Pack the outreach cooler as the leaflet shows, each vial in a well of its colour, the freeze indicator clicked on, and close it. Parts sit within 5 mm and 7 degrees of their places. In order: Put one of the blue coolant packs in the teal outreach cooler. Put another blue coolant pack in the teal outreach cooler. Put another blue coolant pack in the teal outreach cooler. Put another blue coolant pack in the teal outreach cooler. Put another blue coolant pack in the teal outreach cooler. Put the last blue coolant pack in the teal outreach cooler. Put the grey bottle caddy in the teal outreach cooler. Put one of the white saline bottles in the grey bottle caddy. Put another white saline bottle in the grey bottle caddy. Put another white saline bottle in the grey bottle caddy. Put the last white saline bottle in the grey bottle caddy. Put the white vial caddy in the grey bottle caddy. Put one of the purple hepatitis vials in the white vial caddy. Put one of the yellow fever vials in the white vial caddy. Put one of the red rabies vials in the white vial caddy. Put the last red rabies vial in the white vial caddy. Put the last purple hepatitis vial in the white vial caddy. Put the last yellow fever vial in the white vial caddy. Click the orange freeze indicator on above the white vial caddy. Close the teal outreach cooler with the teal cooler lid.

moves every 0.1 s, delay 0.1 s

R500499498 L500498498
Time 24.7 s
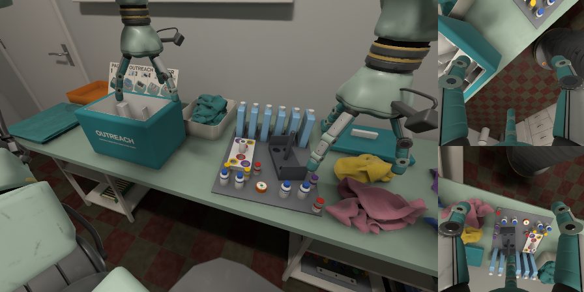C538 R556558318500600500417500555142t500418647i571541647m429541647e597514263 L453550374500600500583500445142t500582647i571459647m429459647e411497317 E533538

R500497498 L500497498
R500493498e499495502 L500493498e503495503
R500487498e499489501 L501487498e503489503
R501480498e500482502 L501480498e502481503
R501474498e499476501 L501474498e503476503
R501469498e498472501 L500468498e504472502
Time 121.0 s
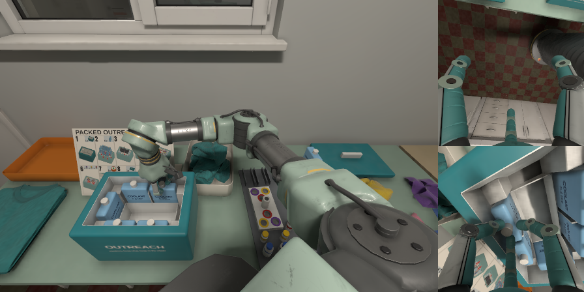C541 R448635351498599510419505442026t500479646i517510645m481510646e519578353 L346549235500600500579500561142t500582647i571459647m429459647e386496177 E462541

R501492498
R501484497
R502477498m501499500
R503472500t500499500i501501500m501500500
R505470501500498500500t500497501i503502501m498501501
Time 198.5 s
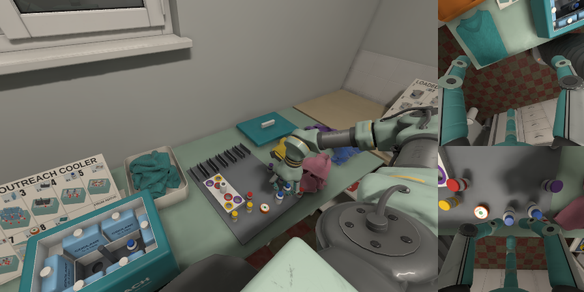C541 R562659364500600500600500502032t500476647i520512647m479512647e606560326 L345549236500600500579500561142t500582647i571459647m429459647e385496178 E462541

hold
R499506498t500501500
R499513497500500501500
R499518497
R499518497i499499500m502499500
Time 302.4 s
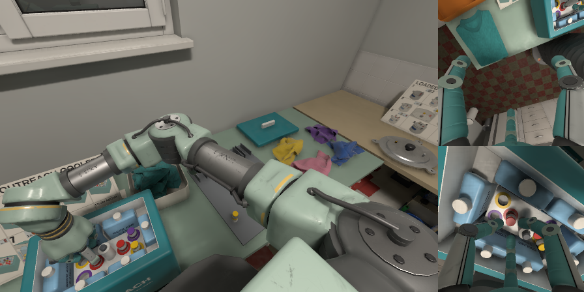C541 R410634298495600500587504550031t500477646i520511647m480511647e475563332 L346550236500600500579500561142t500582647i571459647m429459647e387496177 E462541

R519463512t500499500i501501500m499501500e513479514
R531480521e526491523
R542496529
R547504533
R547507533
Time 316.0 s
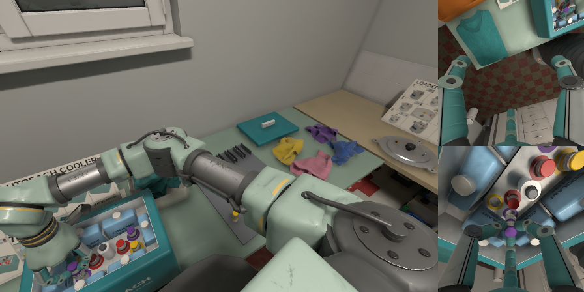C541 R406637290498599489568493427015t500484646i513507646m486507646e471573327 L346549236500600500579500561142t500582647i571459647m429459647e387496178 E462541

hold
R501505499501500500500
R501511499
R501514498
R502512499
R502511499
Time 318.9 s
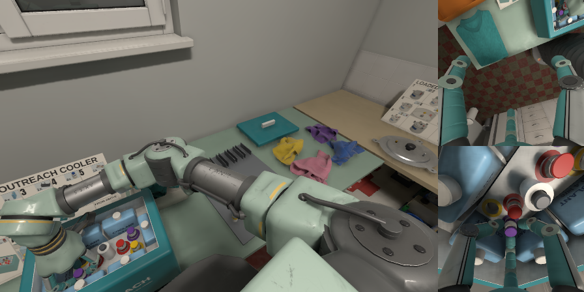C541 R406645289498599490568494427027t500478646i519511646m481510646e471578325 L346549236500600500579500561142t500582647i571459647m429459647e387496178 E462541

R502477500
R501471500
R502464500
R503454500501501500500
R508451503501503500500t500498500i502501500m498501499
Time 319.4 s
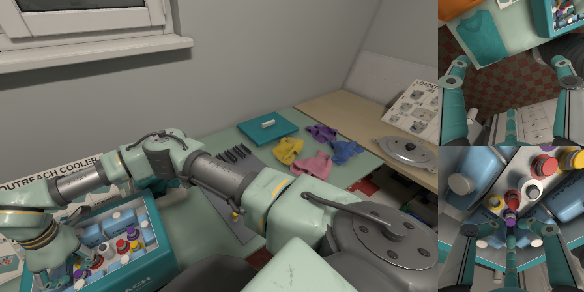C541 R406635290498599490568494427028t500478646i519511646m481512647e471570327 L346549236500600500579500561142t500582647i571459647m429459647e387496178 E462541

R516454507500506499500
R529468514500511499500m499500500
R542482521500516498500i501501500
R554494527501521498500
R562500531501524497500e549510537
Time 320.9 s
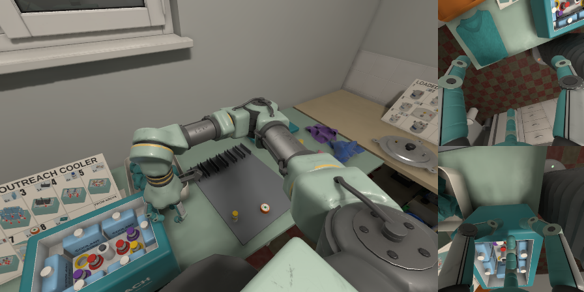C541 R468626321499600496487496401032t500476646i521512646m479512647e534572356 L345549236500600500579500561142t500582647i571459647m429459647e386496177 E462541

R559533529501523498500
R558536529501522498500
R558537529502522499500
R557537528502522499500
R555536527502522499500
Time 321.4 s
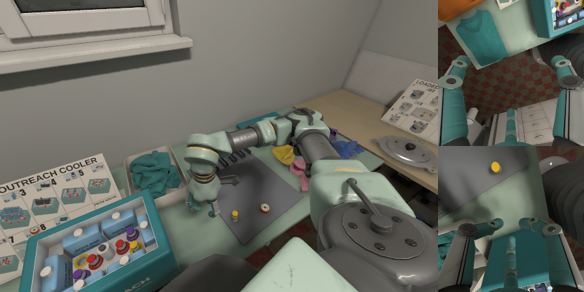C541 R492640333500600498455498411032t500476646i521512646m479512647e563578351 L345549236500600500579500561142t500582647i571459647m429459647e386496177 E462541

R552535526502520499500
R545533523502518499500
R536531517501514500500
R525528511501510500500
R514524506
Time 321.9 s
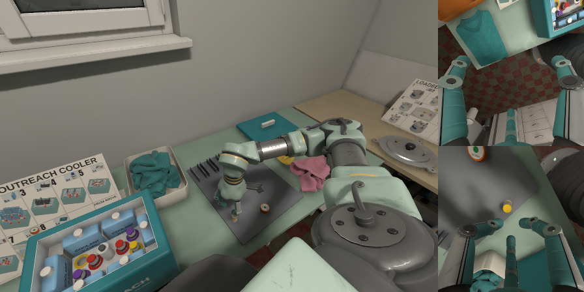C541 R510654343500600499435500424032t500476646i521512646m479512647e578579344 L345549236500600500579500561142t500582647i571459647m429459647e385496178 E462541

R506517502
R502511501
R501506499
hold
hold
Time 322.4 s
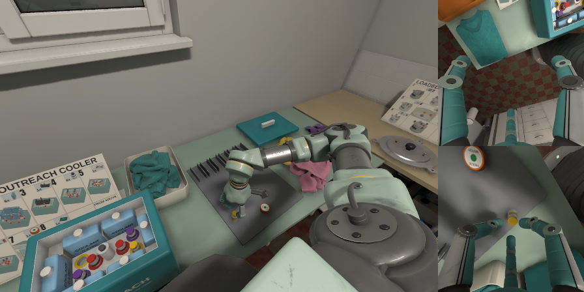C541 R514661344500600500431500427032t500476646i521512646m479512647e581582342 L345549236500600500579500561142t500582647i571459647m429459647e386496178 E462541

hold
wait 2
R499499499
hold
R499499499
hold
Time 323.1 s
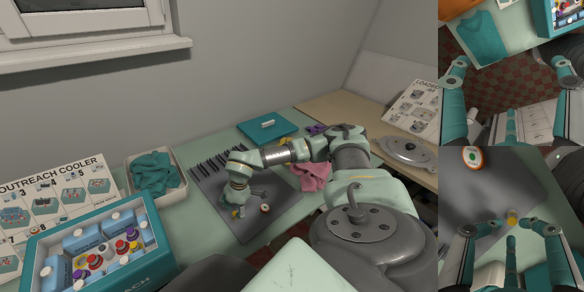C541 R513662344500600500431500427032t500476646i521512646m479512647e580582342 L345549236500600500579500561142t500582647i571459647m429459647e386496178 E462541

hold
R499505498
R498512496i499499500m501499500
R499518496i499500500m500500499
R500519497i499500500m501500500
R501517499t500503499i496497498m505497498
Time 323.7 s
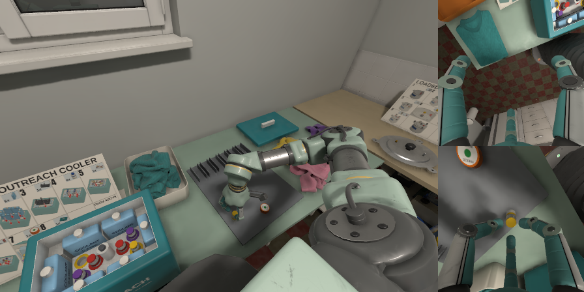C541 R513666343500600500431500427031t500476646i521512646m480512646e579585342 L345549236500600500579500561142t500582647i571459647m429459647e386496178 E462541

R501513499t500499500i500499500m500500501
R501508499t500504499i494496498m505497498
Rt500500501i501501501m498501501
hold
Rt500502501i499500501m502499501
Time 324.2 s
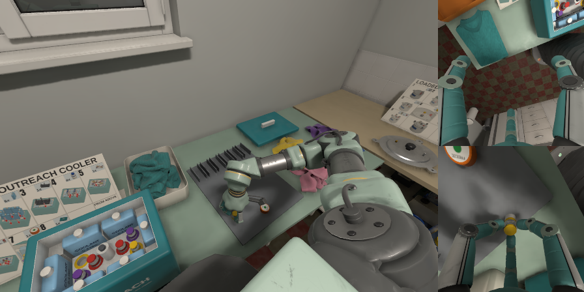C541 R513670343500600500431500427024t500479646i517509645m483510645e578587342 L345549236500600500579500561142t500582647i571459647m429459647e386496178 E462541

Rt500505500i497498500
Rt500505500i496498500m504498500
Rt500505500i496498500m504498500
Rt500502499i497498499m504498499
Rt500507496i491495495m509494495
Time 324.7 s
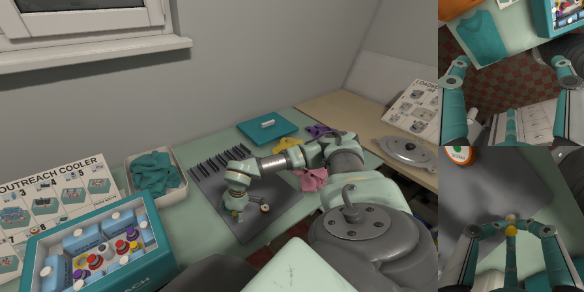C541 R513670343500600500431500427019t500483647i515509646m485509647e578587342 L345549236500600500579500561142t500582647i571459647m429459647e386496178 E462541

Rt500511494i486492491m515491491
Rt500512494i485491491m515491491
R500497499m514492492
R499489499i487491493m514493492
R497478498e499489505
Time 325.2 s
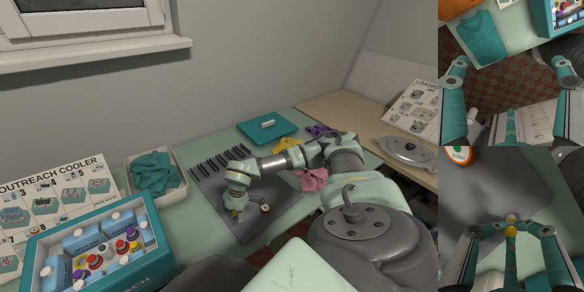C541 R513670343500600500431500427015t500484646i513508645m487507645e578587342 L345549236500600500579500561142t500582647i571459647m429459647e386496178 E462541

R488464494500501501500e493487508
R477455489e485488512
R465450484500500501500e473491516
R457450481500500501500
R453451479500500501500
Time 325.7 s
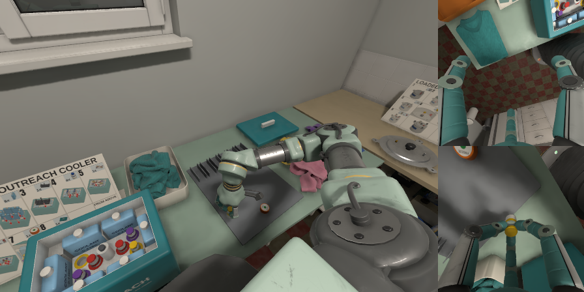C541 R506657341499600500431500428015t500484646i514508645m487507645e575582345 L345549236500600500579500561142t500582647i571459647m429459647e385496178 E462541

R451451479500500502500
R451451479
R451451478
R451451478500500501500
R451452478501500502500
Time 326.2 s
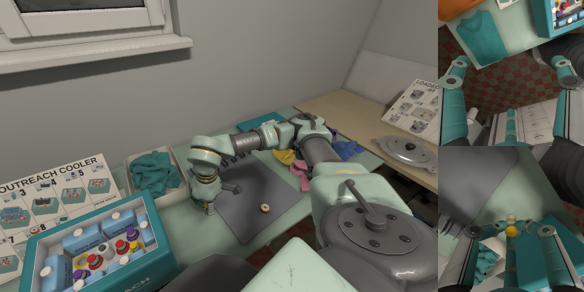C541 R484635332497600500431498428015t500484646i514508645m487507645e549578354 L345549236500600500579500561142t500582647i571459647m429459647e386496178 E462541

R451452479
R451454478
R451463478500499502500
R451475478
R454488480
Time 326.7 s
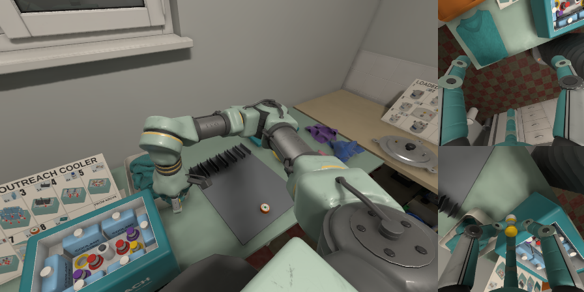C541 R465618324496600501431498428015t500484646i514508645m487507645e529571356 L345549236500600500579500561142t500582647i571459647m429459647e386496178 E462541

R457496481500500502500
R460500482
R462501483
R468500486
R474500488
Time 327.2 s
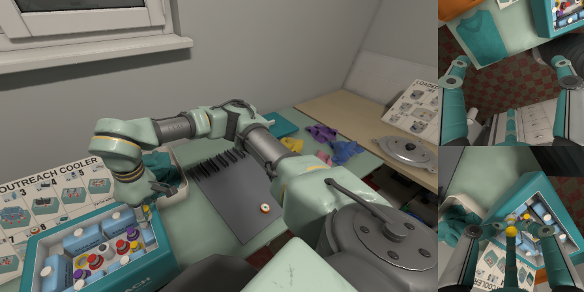C541 R446616316494600501431497427015t500484646i514508645m487507645e509570352 L345549236500600500579500561142t500582647i571459647m429459647e386496177 E462541

R476499489501500502500
R473498488
R462495484
R452493479500500502500i487490492m513493493
R443490475500500502500
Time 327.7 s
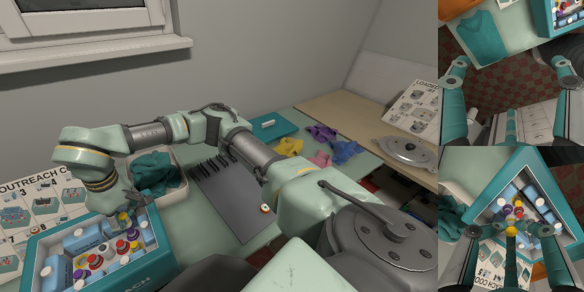C541 R434616312493600502431496428015t500484646i514508645m487507645e497570347 L346549236500600500579500561142t500582647i571459647m429459647e386496177 E462541

R439489473500500503500
R441491474
R446495477501500503500
R458507482
R470520487
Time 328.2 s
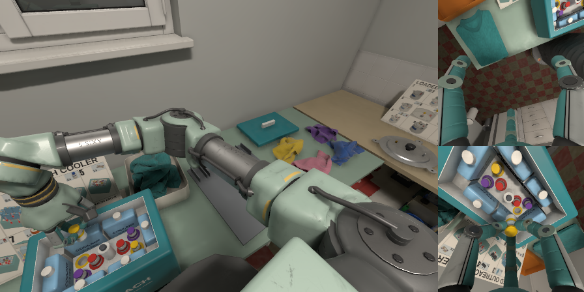C541 R407613301490599502431495427015t500484646i514507645m488507645e474566331 L346549236500600500579500561142t500582647i571459647m429459647e387496178 E462541

R484532492e487514484
R493539496
R499540499
R501539499
R502532499
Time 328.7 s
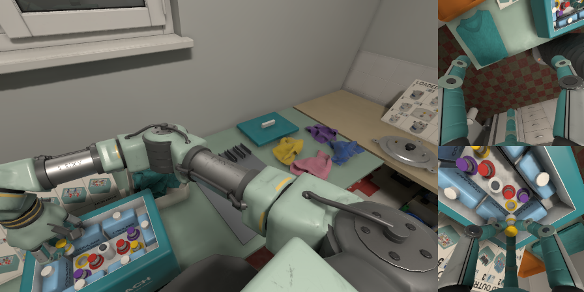C541 R401625298489599503431495427015t500484646i514507645m488507645e471571327 L346549236500600500579500561142t500582647i571459647m429459647e387496178 E462541

R502524499
R502515499
R501508500
R502504500i486491492m512492494
R502502500
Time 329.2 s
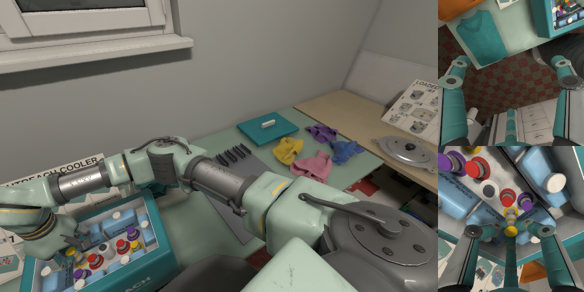C541 R401635298489599503431494427015t500484646i514507645m488507645e472578326 L346549236500600500579500561142t500582647i571459647m429459647e387496178 E462541

R502501500
hold
hold
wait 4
R503498500
hold
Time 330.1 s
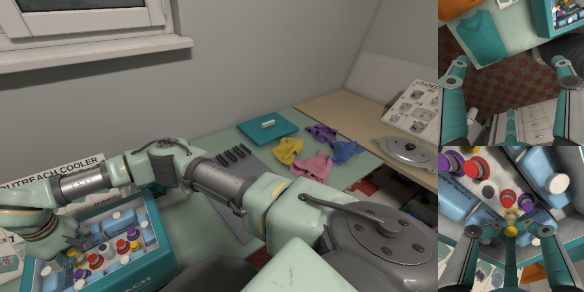C541 R401637298489599503431494427015t500484646i514507645m487507646e472579326 L346549236500600500579500561142t500582647i571459647m429459647e387496178 E462541

hold
hold
hold
R501505500500499502500e499502499
R500511500501499503500e501503500
R501514500e502505500
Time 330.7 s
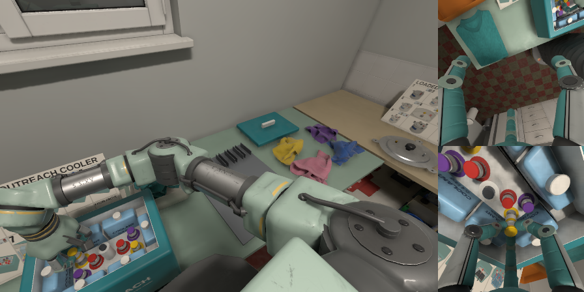C541 R401637298488599503432494427015t500484646i514507645m487507646e472579326 L346549236500600500579500561142t500582647i571459647m429459647e387496178 E462541

R501513500e501506498
R502511500
R501511500
R501511500t501511495i487490492m513493492
R501509500
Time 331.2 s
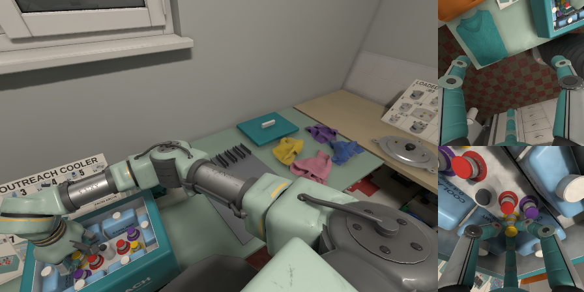C541 R400643299487599503432493427015t500484646i514507645m487507646e473581326 L346549236500600500579500561142t500582647i571459647m429459647e387496178 E462541

R501505500
hold
hold
hold
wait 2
Rt501509496i490493494m509494495
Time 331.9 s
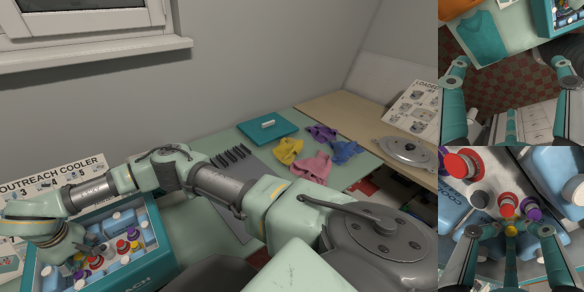C541 R400645299487599503432493427015t500484646i514507645m488507645e473583325 L346549236500600500579500561142t500582647i571459647m429459647e387496178 E462541

Rt500503499i496498499m503498499
Rt500499500i501500500m499500500
Rt500498500i502501500m499501500
Rt500497500i503501500m498502500
Rt500497500i504502500m498502500
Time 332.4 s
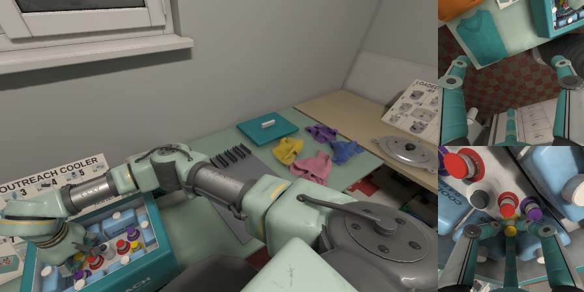C541 R400645299487599503432493427019t500481646i515508645m486508646e473583325 L346549236500600500579500561142t500582647i571459647m429459647e387496178 E462541

Rm498502499
R502499500i504501500
hold
Ri504501500m498500500
Ri504501501
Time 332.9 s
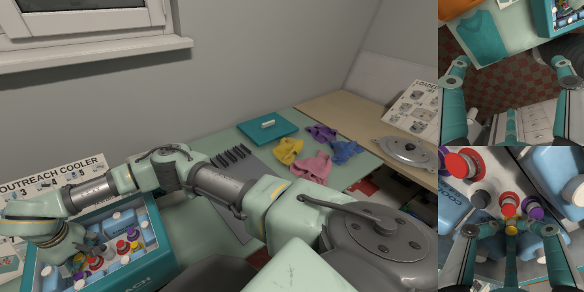C541 R400645299487599503432493427023t500479646i517509645m484510645e473583325 L346549236500600500579500561142t500582647i571459647m429459647e387496178 E462541

R502497500
R502494500
R502488500m498500501
R501481500
R501474500i499500501m498501501
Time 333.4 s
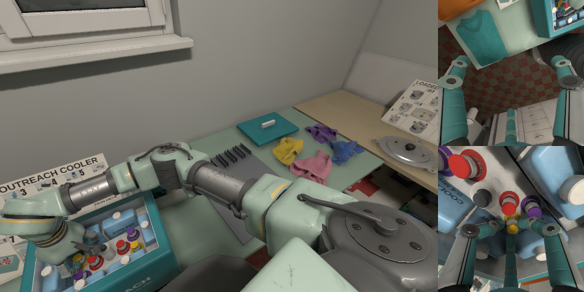C541 R400643299487599503432493427027t500479646i521510646m482510646e473581326 L346549236500600500579500561142t500582647i571459647m429459647e387496178 E462541

R502469499t500499500
R503460500i499501500m499501500
R504453500t500499500m499501500
R511453504t500499500i500501500
R521461507500499500500t500495500i504503500m496503500
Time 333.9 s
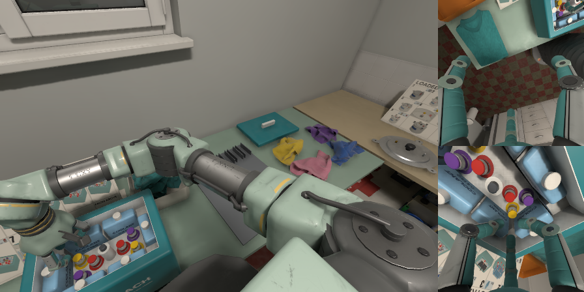C541 R401629299486599503432493427028t500478646i520511646m481511646e472574328 L346549236500600500579500561142t500582647i571459647m429459647e387496178 E462541

R537477514499498499500t500489500i509506500m490506500
R550491519499497498500
R560502524500497498500
R565507525500497498500
R567508525500497498500
